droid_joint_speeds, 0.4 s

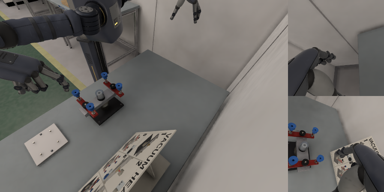R joints 83 127 -55 81 125 -101 -56, 154 -648 292, 0 0 -100, 92 40 0, 96, tips 15 -12 123, 24 104 125, 7 107 125, -10 40 66, -22 39 60. L joints 111 4 -79 85 -107 98 -102, 523 -84 312, 0 0 -100, -100 0 0, 96, tips 15 12 123, 21 -106 124, 4 -106 125, -13 -107 122, -28 -104 102. Torso joints 621. Base. Camera 487 -830 587, -12 61 -78, 97 23 3

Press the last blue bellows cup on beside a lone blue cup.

done
